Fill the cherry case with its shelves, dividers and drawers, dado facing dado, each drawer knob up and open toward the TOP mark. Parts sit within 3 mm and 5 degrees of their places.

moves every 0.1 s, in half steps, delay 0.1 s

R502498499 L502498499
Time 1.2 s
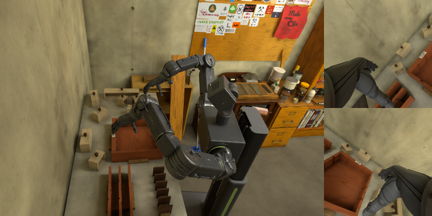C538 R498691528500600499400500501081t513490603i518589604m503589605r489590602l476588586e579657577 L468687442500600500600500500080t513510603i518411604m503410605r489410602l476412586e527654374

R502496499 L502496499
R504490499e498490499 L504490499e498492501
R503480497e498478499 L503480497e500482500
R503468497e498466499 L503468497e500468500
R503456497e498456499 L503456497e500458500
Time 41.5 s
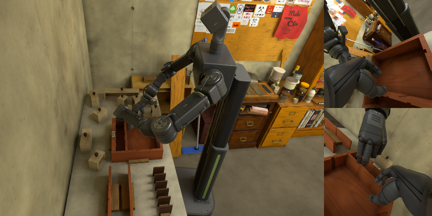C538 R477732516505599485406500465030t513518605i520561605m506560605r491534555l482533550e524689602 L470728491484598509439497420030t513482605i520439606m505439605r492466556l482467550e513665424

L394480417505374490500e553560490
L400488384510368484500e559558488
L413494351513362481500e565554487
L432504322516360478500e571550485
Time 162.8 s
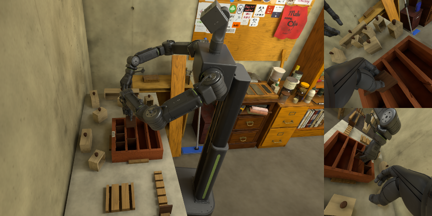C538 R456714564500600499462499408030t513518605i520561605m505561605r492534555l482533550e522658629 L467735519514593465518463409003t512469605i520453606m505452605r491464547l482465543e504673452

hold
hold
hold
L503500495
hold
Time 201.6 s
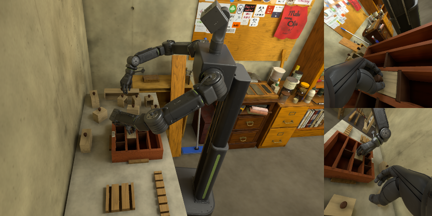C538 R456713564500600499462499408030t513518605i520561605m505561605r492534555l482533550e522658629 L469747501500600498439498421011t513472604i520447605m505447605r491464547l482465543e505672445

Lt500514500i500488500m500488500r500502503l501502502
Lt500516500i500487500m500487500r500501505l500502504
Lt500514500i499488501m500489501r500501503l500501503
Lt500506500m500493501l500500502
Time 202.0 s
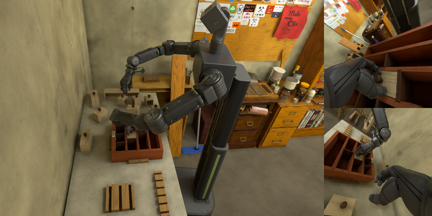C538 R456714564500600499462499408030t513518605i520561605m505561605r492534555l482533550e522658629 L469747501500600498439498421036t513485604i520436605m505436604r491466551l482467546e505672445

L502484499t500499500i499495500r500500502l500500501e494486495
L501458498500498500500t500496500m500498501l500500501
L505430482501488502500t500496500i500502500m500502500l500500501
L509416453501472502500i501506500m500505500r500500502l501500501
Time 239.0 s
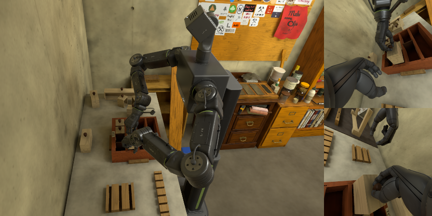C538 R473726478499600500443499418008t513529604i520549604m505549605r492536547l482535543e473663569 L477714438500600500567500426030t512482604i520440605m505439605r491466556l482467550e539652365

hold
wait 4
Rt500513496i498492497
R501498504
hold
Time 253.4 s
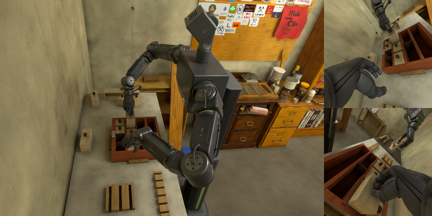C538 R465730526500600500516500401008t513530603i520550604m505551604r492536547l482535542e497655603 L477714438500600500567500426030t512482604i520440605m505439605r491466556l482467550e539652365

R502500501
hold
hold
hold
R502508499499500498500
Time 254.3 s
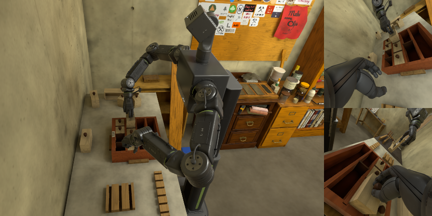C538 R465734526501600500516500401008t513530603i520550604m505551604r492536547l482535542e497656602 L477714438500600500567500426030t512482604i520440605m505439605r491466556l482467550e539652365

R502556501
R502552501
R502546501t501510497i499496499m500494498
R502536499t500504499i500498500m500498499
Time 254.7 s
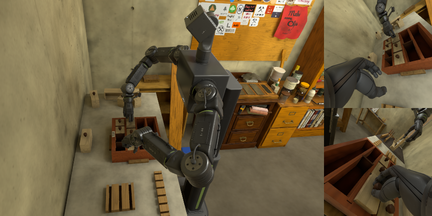C538 R465744526502600500516500401008t513530603i520550604m505550604r492536547l482535542e496661600 L477714438500600500567500426030t512482604i520440605m505439605r491466556l482467550e539652365

R502524499t500499500i500501500m500501500
R502514499t500499500
Rt500498500i500502500m500502500
Rt500497500i500503500m500503500
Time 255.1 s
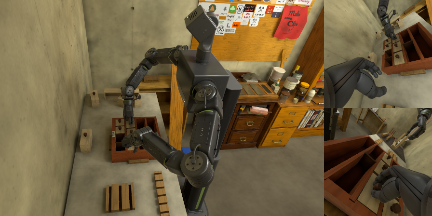C538 R465747525501600500516500401010t513529603i520551604m505552605r492536547l482535542e495664598 L477714438500600500567500426030t512482604i520440605m505439605r491466556l482467550e539652365

R502504501t500493500i500507500m500507500r500499501l500499501
Rt500486501i500514501m500512501l500499503
Rt500484501i500515501m500513501r500498505l500499505
Rt500485501i500514501m501511501r500499504l501499504
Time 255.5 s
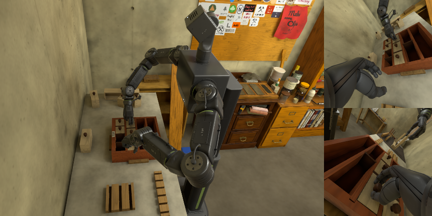C538 R465747525501600500516500401023t513522603i520558604m505559604r492535548l482534544e495664598 L477714438500600500567500426030t512482604i520440605m505439605r491466556l482467550e539652366

Rt500488501i500511501m501508501l500500502
R502488501r500500502l500500501
R502462501t500498501i500503501m500502501r500500504l500500503e497474511
R503436518500502500500t500508500i500497500m500498500
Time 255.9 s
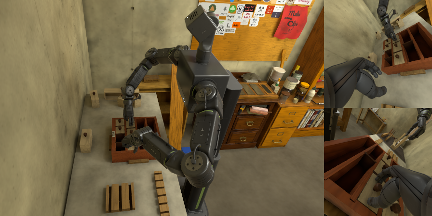C538 R465747526501600500516500401047t513509604i520569605m506568605r492534552l482533548e495664598 L477714438500600500567500426030t512482604i520440605m505439605r491466556l482467550e539652366

R503418545500504500500t501517498i500491499m500493499r500500501l501500500
R506428584500506500500t500502500i500499500m500498500r500500501l501500501
R505452622500508500500t500499500i500499500
R507478648500508500500i500499500m500499500
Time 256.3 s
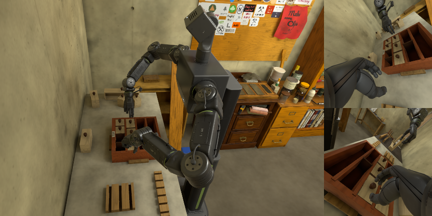C538 R465735534501600500514500401033t513519604i520565605m506564605r492534555l482533550e499655604 L477714438500600500567500426030t512482604i520440605m505439605r491466556l482467550e539652365

R507494661499510498500
R505498661499510498500
R505500663500510500500 L502500499
R507500663502510499500
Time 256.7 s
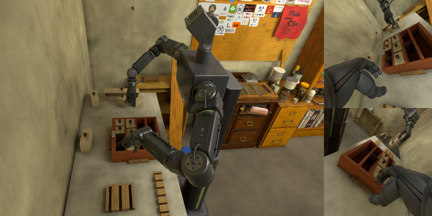C538 R466733560501600499508499400034t513516604i520563605m506562605r492534556l483533550e511647613 L477714439500600500567500426030t512482604i520440605m505439605r491466556l482467550e539652365

R508500665502510499500
R509498660502510499500
R508498652501510502500
R508506623501508502500
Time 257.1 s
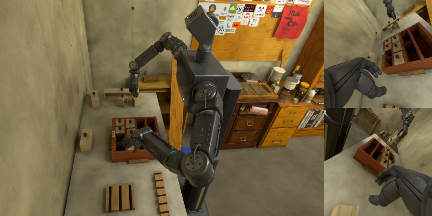C538 R467733588501600499502499400034t513516604i520563605m506562605r492534556l483533550e518642616 L477714439500600500567500426030t512482604i520440605m505439605r491466556l482467550e539652365

R505520584
R503526545502502499500
hold
hold
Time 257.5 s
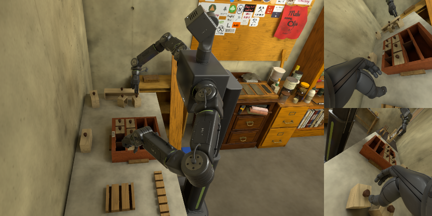C538 R468736602501600499499499400034t513516604i520563605m506562605r492534556l483533550e518643616 L477714439500600500567500426030t512482604i520440605m505439605r491466556l482467550e539652365

hold
hold
hold
hold
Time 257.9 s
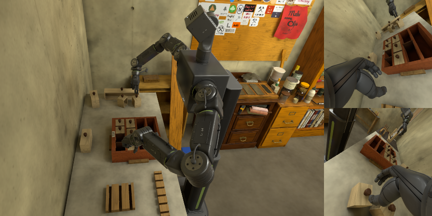C538 R468737602501600499499499400034t513516604i520563605m506562605r492534556l483533550e518643615 L477714439500600500567500426030t512482604i520440605m505439605r491466556l482467550e539652365

hold
R503518497
R505538496
R505550496
R503548497502502501500t500503500i500498500m500498500
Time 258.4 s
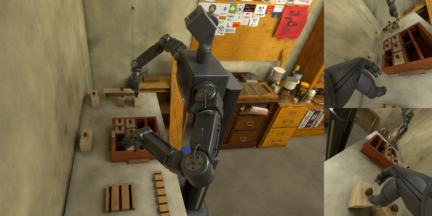C538 R468741602501600499499499400034t513516604i520563605m506562605r492534556l483533550e517645615 L477714439500600500567500426030t512482604i520440605m505439605r491466556l482467550e539652365

R501542498t500508500i500492500m500492500
R504536499t500512500i500489500m500489500e484522490
R503524497500500500500t500511500i500489500m500489500e483514491
R502512499t500504499i500498499m500499499r500500499l500500499e488504493
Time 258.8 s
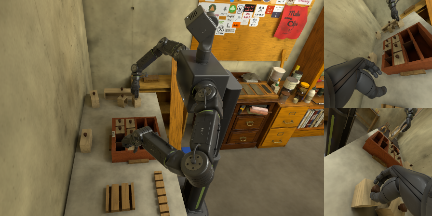C538 R468748602501600500499500400017t513524605i520554605m506554605r492534556l483533550e514650613 L477714439500600500567500426030t512482604i520440605m505439605r491466556l482467550e539652365

Rt500508497i499498499m499497498r500500498l500500498e495502497
Rt501513495i499497498m499495497r500500497
Ri499495499l500500498
Rt500510497i499494499m500492497r500500498l500500498
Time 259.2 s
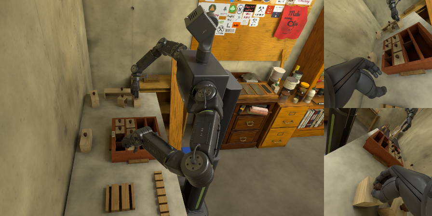C538 R468749602501600500499500400009t514530603i519551604m505553604r492534553l482533549e513651613 L477714439500600500567500426030t512482604i520440605m505439605r491466556l482467550e539652365

Rt499507498i500496499r500500498
Rt499505499i500497499m500494498r500500498l501500498
Ri500498499r500500498
Rr500500498l500500498
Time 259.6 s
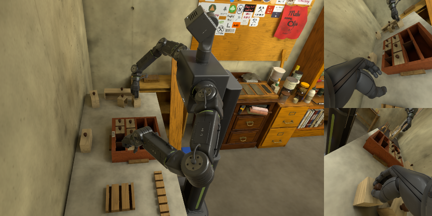C538 R468749602501600500499500400009t513529604i519549604m505552604r492534551l483533546e513651613 L477714439500600500567500426030t512482604i520440605m505439605r491466556l482467550e539652365

Rt500508498r500500498l500500498
R502494499
R502482499t499508498i500498500r500501498l500501498
R502464499
R504442499
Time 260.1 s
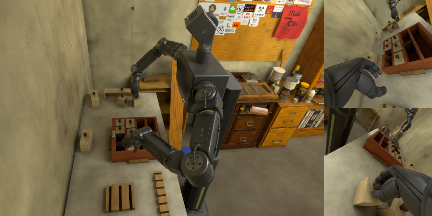C538 R468748602501600500499500400009t513530604i520550604m505552604r492534549l482534544e513650613 L477714439500600500567500426030t512482604i520440605m505439605r491466556l482467550e539652365

R504422501
R504406499i499497499m500494498r499501499l500501500
R502400499t500509497i499496499m500493498
R501406498t500511496i499495498m500492497
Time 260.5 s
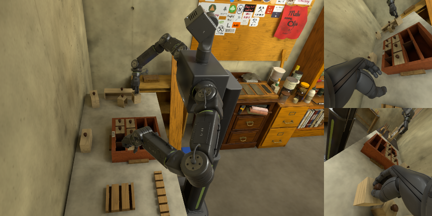C538 R468737602501600500499500400009t513529604i520549605m505552605r492535548l482535543e518643616 L477714439500600500567500426030t512482604i520440605m505439605r491466556l482467550e539652365

R501416498t500513495r500501500
R501432498
R502446499t500513495i499495498m500491496
R502466499
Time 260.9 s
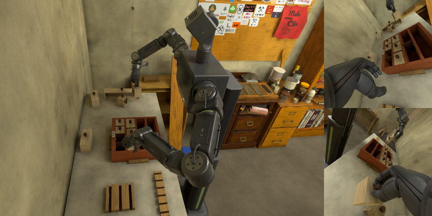C538 R468723602501600500499500400008t513530604i519549604m505552605r491536547l482535543e524635618 L477714439500600500567500426030t512482604i520440605m505439605r491466556l482467550e539652365

hold
hold
hold
hold
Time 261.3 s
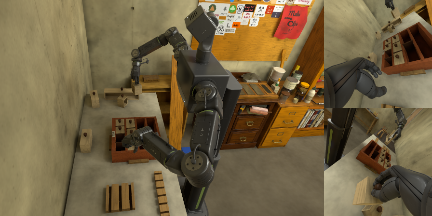C538 R468719602501600500499500400008t513530604i519548604m506551605r491536547l482535543e525633618 L477714439500600500567500426030t512482604i520440605m505439605r491466556l482467550e539652365

R501498475
R498498451500504500500
R492498412501506502500
R488498385501510502500
R486496362501510502500
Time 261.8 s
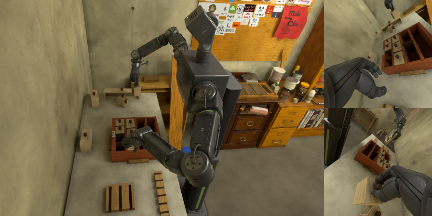C538 R467719595501600500497500400008t513530604i519548604m506551605r491536547l482535543e525633618 L477714439500600500567500426030t512482604i520440605m505439605r491466556l482467550e539652365

R486496350501512502500
R484496344501512502500
R486498341501512502500
R486496341499512502500
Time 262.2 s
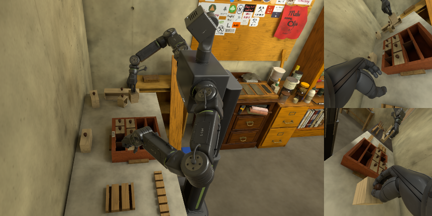C538 R464719569500600502490502401008t513530604i519548604m506551605r491536547l482535543e520637617 L477714439500600500567500426030t512482604i520440605m505439605r491466556l482467550e539652365

R485496339499512502500
R485496339499512502500e425554466
R483498340499512502500e415560455
R484498342501512502500
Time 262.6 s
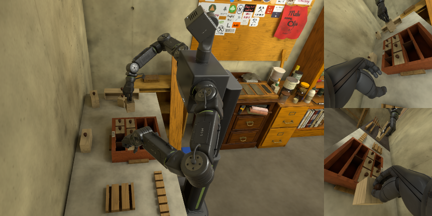C538 R461719542500600502483502401008t513530604i519548604m506551605r491536547l482535543e509647612 L477714439500600500567500426030t512482604i520440605m505439605r491466556l482467550e539652365

R484498344501512502500
R484498344501512502500
R485498346501512504500
R485498352501512504500
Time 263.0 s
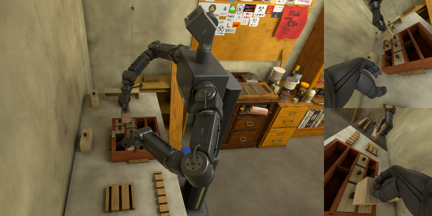C538 R458719519500600503478502403007t513530604i519548604m506551605r491536547l482535543e497655603 L477714439500600500567500426030t512482604i520440605m505439605r491466556l482467550e539652365

R486500362501512502500
R489514386499510502500
R492530417
R496542453501504502500
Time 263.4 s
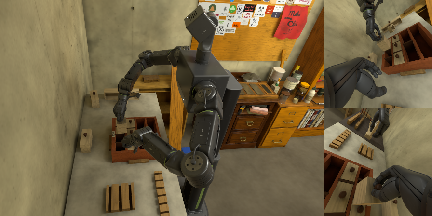C538 R455719496500600503471503404007t513530604i519548604m506551605r491536547l482535543e485665587 L477714438500600500567500426030t512482604i520440605m505439605r491466556l482467550e539652365

R500544479
R501532496
hold
hold
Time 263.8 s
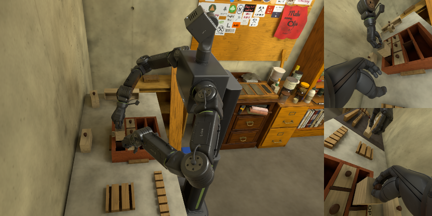C538 R454726489499600503470503405007t513530604i519548604m506551605r491536547l482535543e483670581 L477714438500600500567500426030t512482604i520440605m505439605r491466556l482467550e539652365

hold
hold
R503500503499502502500
R506504507499502504500
R506504507499502504500
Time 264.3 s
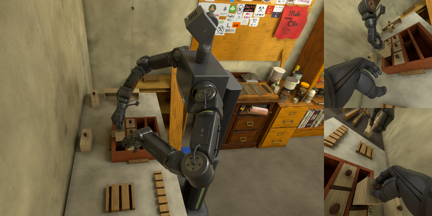C538 R454727490499600503470503405007t513530604i519548604m506551605r491536547l482535543e483671581 L477714438500600500567500426030t512482604i520440605m505439605r491466556l482467550e539652365

R506506505
R503506503
R502506501
R502506501
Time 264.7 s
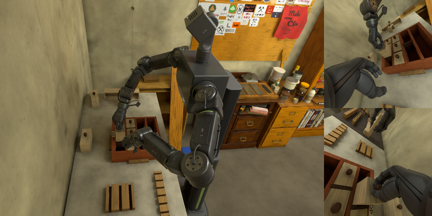C538 R455728490497600503469502405007t513530604i519548604m506551605r491536547l482535543e484671581 L477714438500600500567500426030t512482604i520440605m505439605r491466556l482467550e539652365

R502506501
R501508502
R501506502
hold
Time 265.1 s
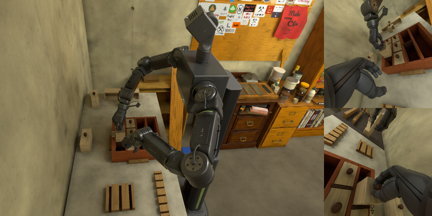C538 R455729490497600503469502405007t513530604i519548604m506551605r491536547l482535543e484672581 L477714438500600500567500426030t512482604i520440605m505439605r491466556l482467550e539652365

R502500499
hold
hold
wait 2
Rt501513496
